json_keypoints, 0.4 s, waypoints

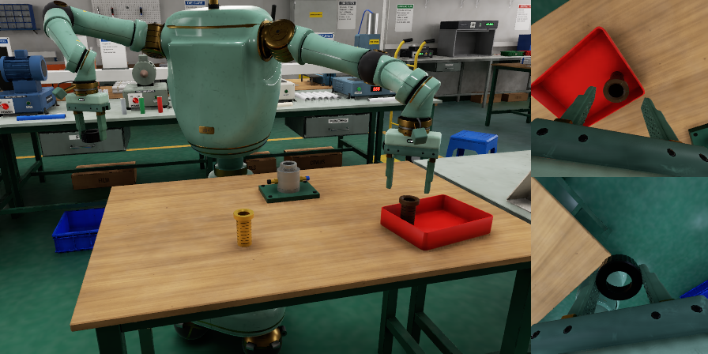R 450 -196 961, 0 0 -100, 14 -99 0, 58. L 390 677 911, 0 0 -100, 0 -100 0, 70. Base. Camera 1332 764 1243, -86 -40 -33, -42 91 -1
{"right": {"points": [450.7, -196.5, 1080.9, 444.6, -157.6, 960.9, 455.9, -235.3, 960.9]}, "left": {"points": [390.3, 677.2, 1031.5, 389.9, 632.3, 911.4, 389.7, 722.6, 911.6]}, "base": [0.0, 0.0, 0.000]}

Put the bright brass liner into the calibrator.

{"right": {"points": [451.0, -197.1, 1081.0, 445.6, -163.5, 961.1, 455.4, -230.3, 960.9]}, "left": {"points": [438.8, 607.3, 1058.6, 438.3, 557.2, 938.6, 438.1, 657.4, 938.6]}}
